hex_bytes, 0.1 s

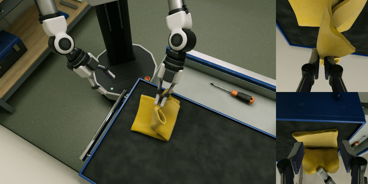R -154 690 418, 55 81 -22, 37 0 93, 60. L 43 675 331, -32 74 -59, 92 8 -39, 7. Camera 1766, -5 88 48, 100 5 0

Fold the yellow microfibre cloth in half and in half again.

8008008008008008005F883C7AC8558218257EBF52
